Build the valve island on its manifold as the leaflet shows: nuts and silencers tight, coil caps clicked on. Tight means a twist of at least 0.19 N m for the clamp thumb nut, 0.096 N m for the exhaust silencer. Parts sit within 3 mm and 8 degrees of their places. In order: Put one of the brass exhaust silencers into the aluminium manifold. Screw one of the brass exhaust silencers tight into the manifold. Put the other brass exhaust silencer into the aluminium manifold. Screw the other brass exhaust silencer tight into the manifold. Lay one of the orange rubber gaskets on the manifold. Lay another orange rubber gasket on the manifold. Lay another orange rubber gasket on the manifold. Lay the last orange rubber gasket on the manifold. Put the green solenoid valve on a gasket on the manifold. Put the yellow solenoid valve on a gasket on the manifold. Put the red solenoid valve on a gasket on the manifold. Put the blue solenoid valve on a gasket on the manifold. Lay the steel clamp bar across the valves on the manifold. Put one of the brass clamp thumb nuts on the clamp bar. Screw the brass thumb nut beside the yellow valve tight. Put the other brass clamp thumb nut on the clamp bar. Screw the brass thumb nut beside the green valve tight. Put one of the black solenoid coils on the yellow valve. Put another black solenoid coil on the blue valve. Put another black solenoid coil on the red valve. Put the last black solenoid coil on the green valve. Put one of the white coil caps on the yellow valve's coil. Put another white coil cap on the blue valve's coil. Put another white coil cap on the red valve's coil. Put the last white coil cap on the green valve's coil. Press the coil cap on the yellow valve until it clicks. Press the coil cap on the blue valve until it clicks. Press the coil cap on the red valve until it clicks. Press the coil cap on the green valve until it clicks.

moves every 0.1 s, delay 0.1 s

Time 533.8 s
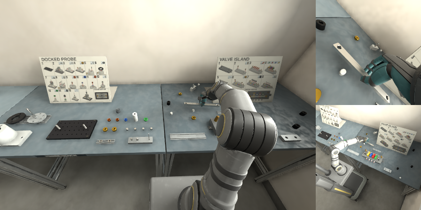C544 R571622381501600502505498600011t513527604i517550606m503550606e545552284

R544471458500497500500
R546475457
R547477456499497500500
R548479456
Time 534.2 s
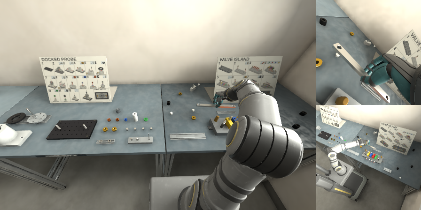C544 R586613367501600502502498600011t513527604i517550606m503550606e546550275

R548482456499497500500
R546490458
R542499462500498500500
R534505470
